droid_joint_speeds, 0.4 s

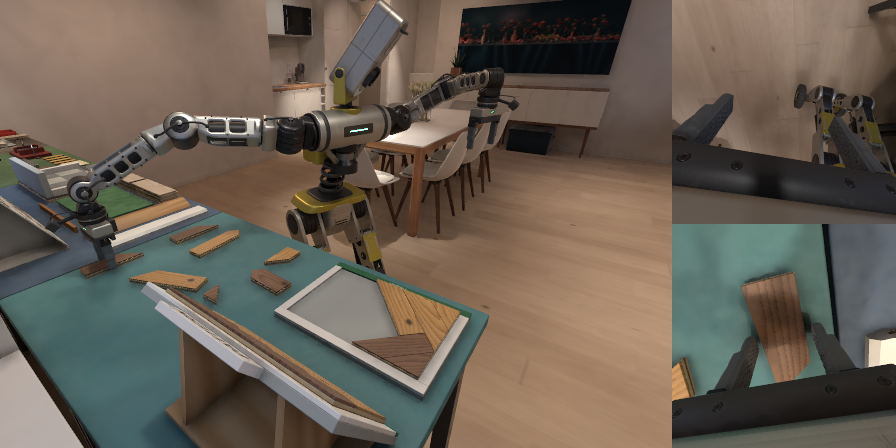R joints 68 115 -124 44 -41 64 -11, -48 -766 22, 0 0 -100, -96 -27 0, 62. L joints 21 108 -2 118 115 -99 26, 297 396 251, 0 0 -100, 0 -100 0, 110. Torso joints 380. Base. Camera 1003 -712 531, -74 51 -44, 57 82 -1

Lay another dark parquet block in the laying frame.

[0.00, 0.00, 0.00, -0.01, 0.00, 0.01, -0.01, 0.60, 0.00, 0.00, 0.00, 0.00, 0.00, 0.00, 0.00, 0.00, 0.000, 0.000, 0.000, 0.000]
